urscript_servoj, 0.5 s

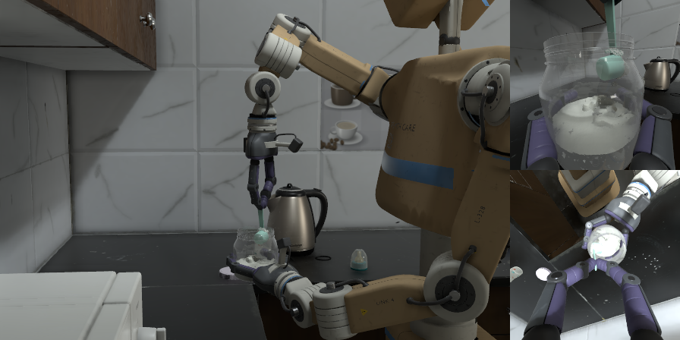R joints 120 7 -110 102 -71 26 128, 355 -111 274, 0 -4 -100, 56 82 -4, 0, tips 0 -5 145, 0 7 146. L joints 9 -5 -28 67 -38 18 82, 382 -123 158, 42 -90 14, -91 -42 0, 58, tips 0 41 144, 0 -35 145. Torso joints 676. Camera 473 1042 485, -9 -99 -12, -100 9 0
servoj([2.0993, 0.1136, -1.9188, 1.7718, -1.2367, 0.4607, 2.2323]) # right
rq_move(255) # right
set_thumb([0.000, -0.005, 0.145]) # right
set_index([0.000, 0.007, 0.146]) # right
servoj([0.1553, -0.0853, -0.4891, 1.1775, -0.6701, 0.3176, 1.4303]) # left
rq_move(137) # left
set_thumb([0.000, 0.041, 0.144]) # left
set_index([0.000, -0.035, 0.145]) # left
set_torso([0.676])

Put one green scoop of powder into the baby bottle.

servoj([2.1487, 0.1015, -1.9287, 1.7504, -1.2274, 0.5168, 2.2214]) # right
rq_move(254) # right
set_thumb([0.000, 0.020, 0.128]) # right
set_index([0.000, -0.033, 0.116]) # right
rq_move(167) # left
set_thumb([0.000, 0.006, 0.135]) # left
set_index([0.000, 0.009, 0.128]) # left
